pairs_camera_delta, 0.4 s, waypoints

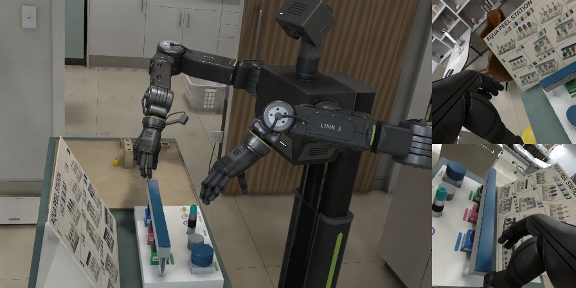R -181 74 1484, -6 92 39, -24 37 -90, 43, tips 13 11 104, 20 67 106, 5 67 105, -8 34 55, -18 34 49. L 19 107 1152, -11 91 39, 91 -7 41, 81, tips 13 10 103, 18 -89 104, 3 -90 105, -11 -90 102, -24 -88 86. Base. Camera 836, 11 -91 -39

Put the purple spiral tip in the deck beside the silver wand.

R: position x=-129 y=-19 z=+100 rotation rx=-2.1 ry=+22.6 rz=+11.0 grip=-1 thumb thumb_x=+0 thumb_y=+0 thumb_z=+0 index index_x=+0 index_y=+0 index_z=+0 middle middle_x=+0 middle_y=+0 middle_z=+0 ring ring_x=+0 ring_y=+0 ring_z=+0 little little_x=+0 little_y=-1 little_z=+1 | L: position x=+0 y=+0 z=+0 | base forward=+0 left=+0 turn_left=+0.0
